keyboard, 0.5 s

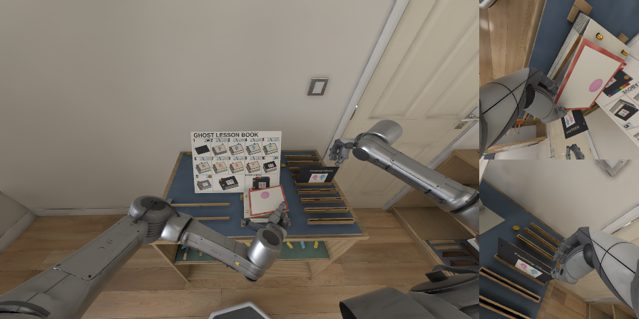R 434 485 539, 0 100 0, -2 0 100, 18, tips 16 34 134, 25 68 135, 6 68 135, -12 69 131. L 172 568 352, 49 -7 87, -14 -99 1, 9, tips 16 -37 134, 25 -64 135, 7 -62 135, -11 -46 60. Base. Head -12 41. Camera 1461, 0 66 75, 100 0 0

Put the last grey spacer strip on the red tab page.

L> d14 s2 x1 thumb 0 -2 0
